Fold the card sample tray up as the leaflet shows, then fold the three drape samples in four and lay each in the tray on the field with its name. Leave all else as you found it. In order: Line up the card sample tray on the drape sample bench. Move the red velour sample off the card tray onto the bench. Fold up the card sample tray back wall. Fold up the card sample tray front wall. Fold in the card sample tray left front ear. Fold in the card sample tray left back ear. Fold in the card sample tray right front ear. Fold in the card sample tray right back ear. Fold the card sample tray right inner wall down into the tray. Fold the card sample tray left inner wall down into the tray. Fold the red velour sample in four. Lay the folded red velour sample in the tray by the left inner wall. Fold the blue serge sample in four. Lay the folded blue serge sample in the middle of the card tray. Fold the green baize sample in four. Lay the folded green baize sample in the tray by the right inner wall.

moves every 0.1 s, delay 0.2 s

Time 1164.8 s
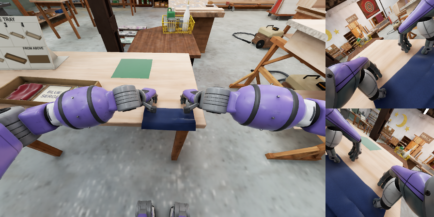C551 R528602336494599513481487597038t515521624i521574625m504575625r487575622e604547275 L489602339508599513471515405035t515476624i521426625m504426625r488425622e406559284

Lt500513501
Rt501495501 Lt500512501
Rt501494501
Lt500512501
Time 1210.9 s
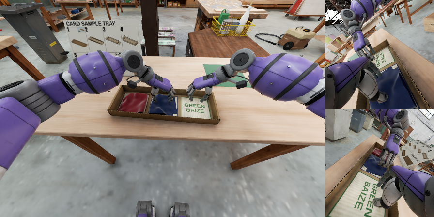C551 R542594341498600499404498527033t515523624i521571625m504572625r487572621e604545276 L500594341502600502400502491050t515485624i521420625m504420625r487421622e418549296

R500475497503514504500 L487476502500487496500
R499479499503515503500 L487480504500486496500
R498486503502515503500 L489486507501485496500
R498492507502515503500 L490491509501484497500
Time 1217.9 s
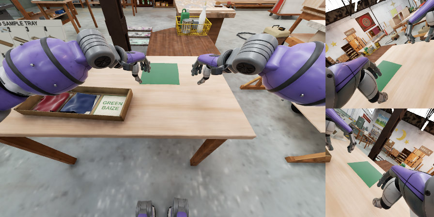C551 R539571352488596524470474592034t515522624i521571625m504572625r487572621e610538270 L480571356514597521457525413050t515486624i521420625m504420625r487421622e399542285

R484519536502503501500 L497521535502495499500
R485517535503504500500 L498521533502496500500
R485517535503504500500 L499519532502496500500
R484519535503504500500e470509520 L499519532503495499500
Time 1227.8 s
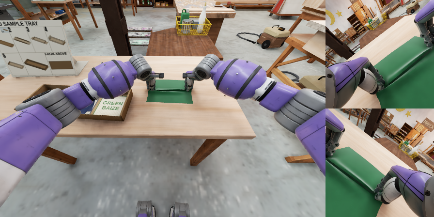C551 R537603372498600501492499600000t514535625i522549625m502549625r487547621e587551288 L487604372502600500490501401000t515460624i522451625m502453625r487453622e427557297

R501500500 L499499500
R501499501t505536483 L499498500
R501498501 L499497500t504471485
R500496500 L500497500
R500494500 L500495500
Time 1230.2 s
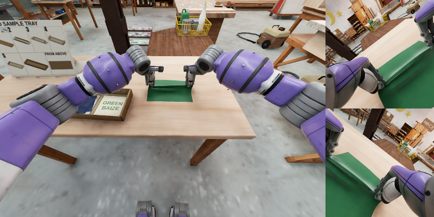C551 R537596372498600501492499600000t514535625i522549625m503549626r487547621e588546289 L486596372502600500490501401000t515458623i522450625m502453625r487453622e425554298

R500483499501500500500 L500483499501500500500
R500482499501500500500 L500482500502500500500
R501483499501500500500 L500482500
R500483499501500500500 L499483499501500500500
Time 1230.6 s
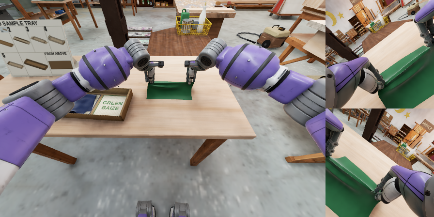C551 R537590372498600502492498600000t514535625i522549625m503549626r487547621e589544289 L487590372502600502490502401000t515458623i522450625m502453625r487453622e424551299

R499483499502500500500 L499484499501500500500
R500483498 L500484499501500500500
R501484498501500500500 L501483499501500500500
R501484498501500500500e503490500 L501483499501500500500
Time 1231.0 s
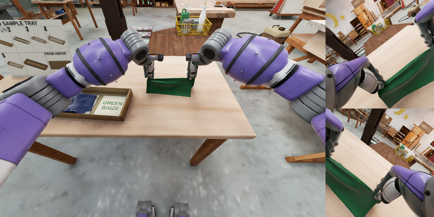C551 R537582371498600504492496600000t514535625i522549625m503549626r487547621e590542289 L486582372502600504490505401000t515458623i522450625m502453625r487453622e424548299

R500483499 L500484499502500500500
R499482499501500500500 L499483499
R499484498501500500500 L499484499
R500490499501500500500 L500490499
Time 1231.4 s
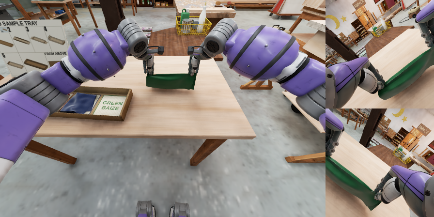C551 R537575371498600506492494600000t514535625i522549625m503549626r487547621e591538289 L486575371502600507490507401000t515458623i522450625m502453625r487453622e423545300

hold
hold
L500500500501500500500
hold
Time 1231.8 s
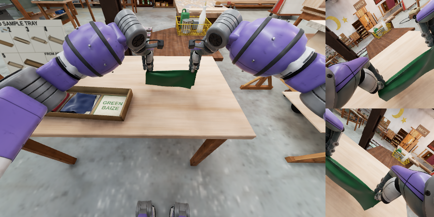C551 R537571370498600507492493599000t514535625i522549625m503549626r487547621e591537289 L486571371502600507490507401000t515458623i522450625m502453625r487453622e423544300

hold
hold
hold
L499500501
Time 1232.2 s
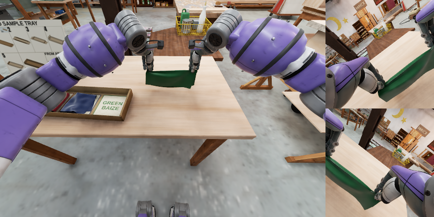C551 R537571370498600507492493599000t514535625i522549625m503549626r487547621e591537289 L486571371502600508490508401000t515458623i522450625m502453625r487453622e423544300

hold
hold
hold
hold
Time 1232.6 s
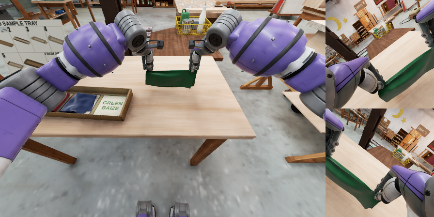C551 R537571370498600507492493599000t514535625i522549625m503549626r487547621e591537289 L486571371502600508490508401000t515458623i522450625m502453625r487453622e423544300

hold
hold
R500508497502500500500 L500509497502500500500e495502497
R501517494504500500500 L500517494504500500500
R501520490505500500500 L500520490504500500500
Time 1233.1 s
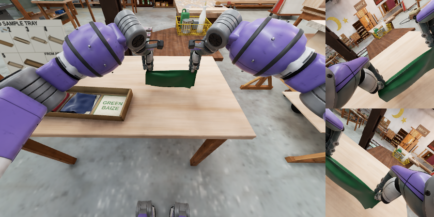C551 R537571370498600507492493599000t514535625i522549625m503549626r487547621e592537288 L486571371502600508490508401000t515458623i522450625m502453625r487453622e422544300

R500516488505500500500 L500517487504500500500
R500514486505500500500 L500515486505500500500
R500516485505500500500 L500515485505500500500
R500517482505500500500 L500516482505501501500
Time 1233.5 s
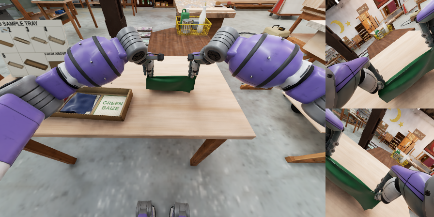C551 R537579367498599514492486599000t514535625i522549625m503549626r487547621e596543284 L486579367502599514490514402000t515458623i522450625m502453625r487453622e418550297

R501517480506500500500 L500518479506500501500
R501516478506500500500 L501518477506500500500
R500517477505500500500e512509485 L501517477506500500500
R499514479504500500500 L500513480505500500500
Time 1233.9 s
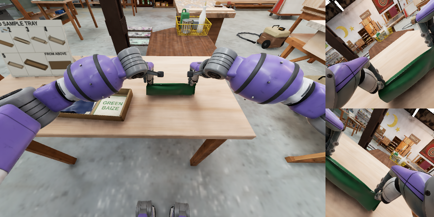C551 R537586359499597523492477597000t514535625i522549625m503549626r487547621e601548278 L486586359502597523490523403000t515458623i522450625m502453625r487453622e414556292

R499513481504500500500 L499512481503500500500
R500511482504500500500 L499511482503500500500e493506492
R500511481503500500500 L500511481503500500500e493506492
R499510482503500500500 L500510482503500500500e494507492
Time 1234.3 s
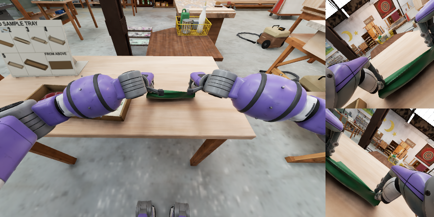C551 R536591351499596529492471595000t514535625i522549625m503549626r487547621e604551273 L486591351502596529490529405000t515458623i522450625m502453625r487453622e411560288

R499510483503500500500 L500510482503500500500
R500510482 L499510482
R500508482502500500500 L499508483502500500500
R500507483502500500500 L500507484503500500500
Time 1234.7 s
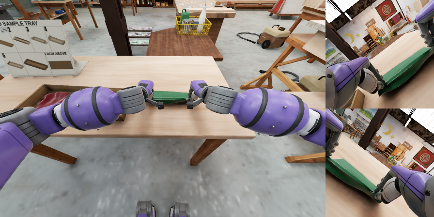C551 R536595344499594533493467594000t514535625i522549625m503549626r487547621e606554268 L486595344502594533490533406000t515458623i522450625m502453625r487453622e409563284

R500507483502500500500 L500507483
R500507484502500500500 L500507484502500500500
R500507484503500500500 L500506484502500500500
R500505485e504501493 L500505485502500500500
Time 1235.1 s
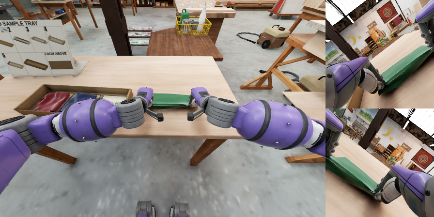C551 R536598337499593536492464593000t514535625i522549625m503549626r487547621e608556265 L486598338502593536490536407000t515458623i522450625m502453625r487453622e408565282

R500503487501500500500 L500504487
R500502488501500500500 L500504488501500501500e499502498
R500504488501500500500 L500504489501500501500
R500502492 L500502493501500500500
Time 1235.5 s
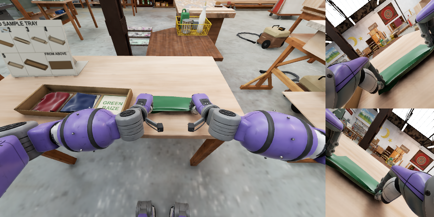C551 R536600331499592539493461592000t514535625i522549625m503549626r487547621e609557262 L486600332503592538490538408000t515458623i522451625m502453625r487453622e407568279

hold
R500500500
hold
L500500500
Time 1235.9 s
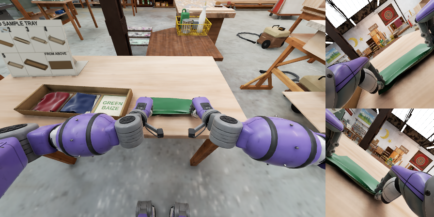C551 R536600328499592539493461592000t514535625i522549625m503549626r487547621e610558260 L486601329502592539490539409000t515458623i522451625m502453625r487453622e406569278

hold
Rt504532486i497483492m502492495r500503501 Lt503476488i497516493m502507496r500498500
Rt502514495i499501500m501505499r500508500 Lt501494496i499498500m501494499r499489501
Rt501491499i500517500m501516500r499522501 Lt500515501i500482501m500480501r500481501
Rt501482500i499522500m500519500r499524500 Lt500524502i501475501m501476500r500477501
Rt500479500i499520499m500520499r501517500 Lt500524502i500478499m501481500r501486499
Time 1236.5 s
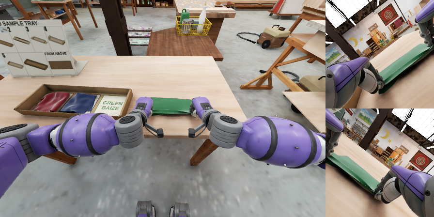C551 R536600328499592539493461592001t514537624i522552626m504553626r487552622e610558260 L486601329502592539490539409000t515457622i521450625m503449625r487447623e407569278

Rt500489500i499512499m500511499r501508499 Lt500512501m502490500r501492498
Ri500504500 Li499496499m501496500r500495499
hold
Rt500501500r500501500 Lr500498500
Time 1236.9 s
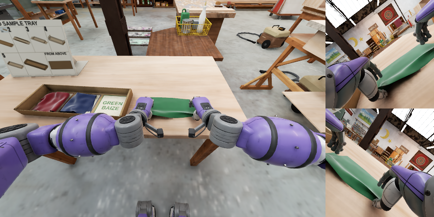C551 R536600328499592539493461592041t515518624i521574625m504574625r487574621e610558260 L486601329502592539490539409040t515481625i521425625m504426626r488427621e406569278

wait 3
R500499500
R500498499 L500499498
R500497498499500500500 L500497498499500500500
R500497498 L500497498
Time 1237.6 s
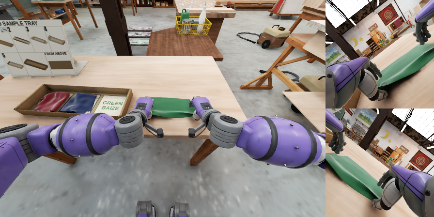C551 R536600328499592539493461592040t515519624i521574626m504574625r487575621e610558260 L486601328502592539490539409041t515481625i521426625m504425625r488425622e406569278

R501493498497499499500 L500493498497501501500
R502488498494498499500 L499487497494502501500
R503483498492497499500 L498482497492503501500
R503481498491496499500 L498481497491503501500
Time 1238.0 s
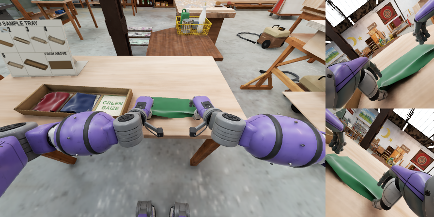C551 R536597327499594535491465593040t515519624i521574626m504574625r487575621e611556261 L486598327502594535489535407041t515481625i521426625m504425625r488425622e406567279

R505481500491494498500 L496482499492506502500
R508482503492490498500 L491482503492510502500e484475502
R511482506493488498500 L487483506492512502500e479471498
R512482507493487498500 L487482507493513502500
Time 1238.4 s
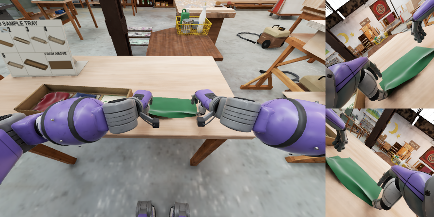C551 R538591326499597525484475596040t515519624i521574626m504574625r487575621e613550262 L484591326502597525481525405041t515481625i521426625m504425625r488425622e405562281

R513480508493486498500 L488481508493514503500
R513481508492486498500 L488482508493514503500
R510485506494490498500e503483499 L491486506494510502500
R505492503497495499500 L495492503497505500500
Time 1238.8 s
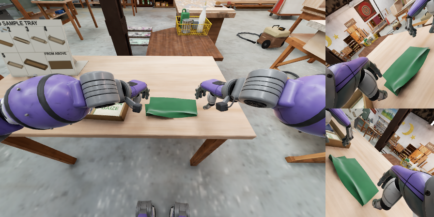C551 R544582329498599513463487592040t515519624i521574626m504574625r487575621e617539259 L479583329502599513461513409041t515481625i521426625m504425625r488425622e396549280

hold
hold
hold
R491504507500492499500 L499504504498506502500t500494500i500505501m500505500r500505500
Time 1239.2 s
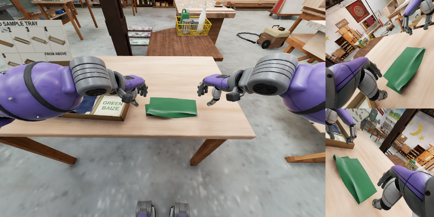C551 R545581330498599510459490590040t515519624i521574626m504574625r487575621e617537259 L477581330502599511456510411041t515481625i521426625m504425625r488425622e394547279

R483509514499485499500 L498508508497512504500i500510501r500510500
R478511518499481498500 L497510510497515505500t500494500i500505500m500505500r500505500
R478509518500482498500 L498510509497515505500t500494500i500506500m500505500r500505500
R478509517500481498500 L498509509496515506500m500505500
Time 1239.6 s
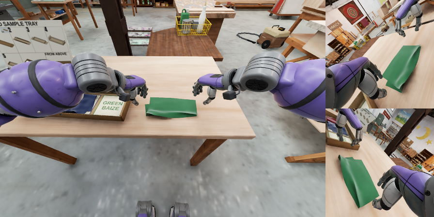C551 R541583333498600509447491584040t515519624i521574626m504574625r487575621e615538262 L477583332499600508447506416030t515476625i521432626m504430625r488432622e394546279

R478511517499481499500 L498509509496514506500t500494498i500506499m500502499
R478512518499481498500 L499509509497515505500t499499500i500501500m500502500
R478511518499481498500 L498510509497515505500i500499500
R478510517499481498500 L498510509497515505500i500498500
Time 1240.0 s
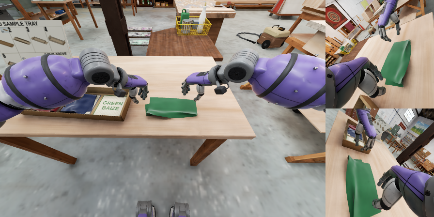C551 R531587341498600507426494567040t515519624i521574626m504574625r487575621e608540272 L476587335492600503430497429018t516469624i521437625m504434625r488435622e396545281

R479510517500482498500e474503524 L499510508497514505500
R479510518500482498500e471503523 L499510508496514505500
R480511517500482498500e470505521 L499510508497514505500
R483513513500485499500 L500512508498512504500
